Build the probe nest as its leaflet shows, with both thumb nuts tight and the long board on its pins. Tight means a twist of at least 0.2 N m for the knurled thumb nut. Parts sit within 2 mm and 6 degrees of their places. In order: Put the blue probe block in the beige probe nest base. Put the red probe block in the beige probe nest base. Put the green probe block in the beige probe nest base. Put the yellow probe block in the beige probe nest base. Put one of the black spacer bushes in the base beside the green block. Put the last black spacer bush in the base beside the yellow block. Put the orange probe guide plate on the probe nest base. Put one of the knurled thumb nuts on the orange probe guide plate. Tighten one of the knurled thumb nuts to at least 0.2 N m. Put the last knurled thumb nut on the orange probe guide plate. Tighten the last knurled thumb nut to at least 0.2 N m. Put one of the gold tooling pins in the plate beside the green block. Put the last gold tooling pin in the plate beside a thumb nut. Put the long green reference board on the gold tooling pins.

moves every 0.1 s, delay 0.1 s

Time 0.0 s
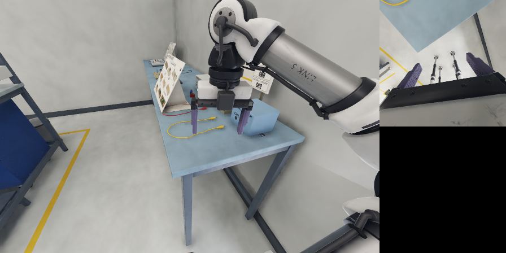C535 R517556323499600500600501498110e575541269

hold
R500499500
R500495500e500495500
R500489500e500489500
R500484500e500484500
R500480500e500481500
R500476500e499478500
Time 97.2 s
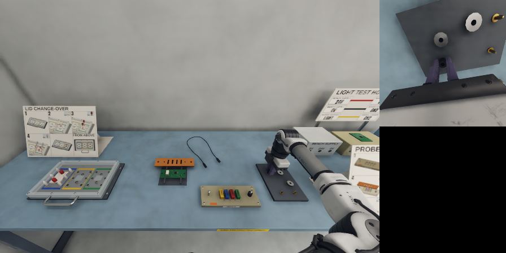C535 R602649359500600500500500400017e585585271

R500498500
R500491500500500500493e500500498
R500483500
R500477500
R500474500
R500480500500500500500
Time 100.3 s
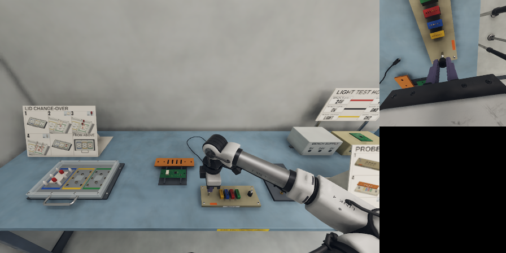C535 R519634330500600500500500400017e586576269

hold
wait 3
R498503501
R497506502
R499506502
R501504501
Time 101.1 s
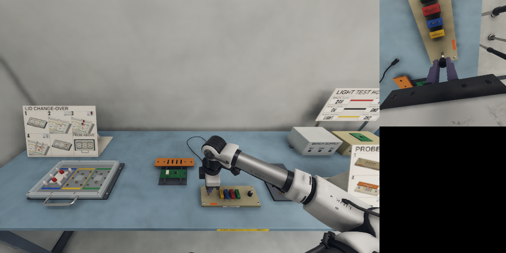C535 R519636331500600500500500400017e586577270

R502503499
R502504499
R501505500
R500504500
R500502500
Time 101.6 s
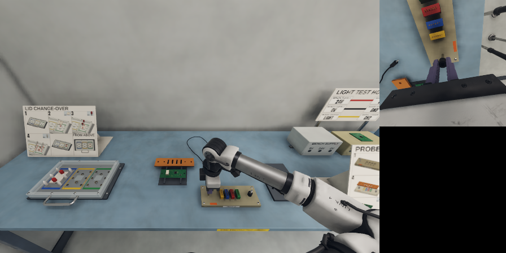C535 R520638331500600500500500400017e586578269

hold
hold
R500504500
R500507500
R500507500
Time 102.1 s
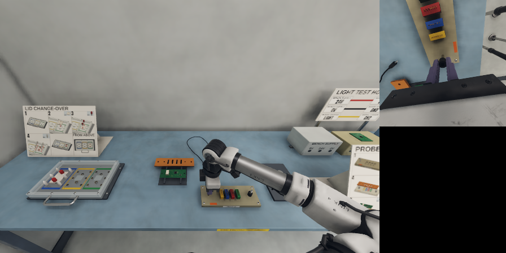C535 R520640331500600500500500400017e586579269

R500505500
R500503500
hold
hold
hold
R500505500
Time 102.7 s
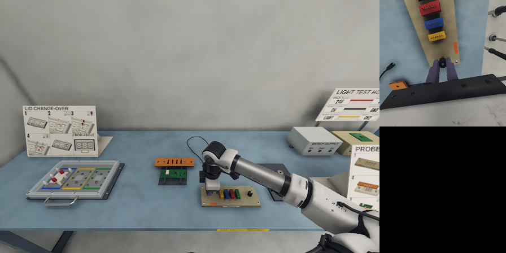C535 R520642331500600500500500400017e586580269

R500511500
R500512500
R500510500
R500507500
R500504500
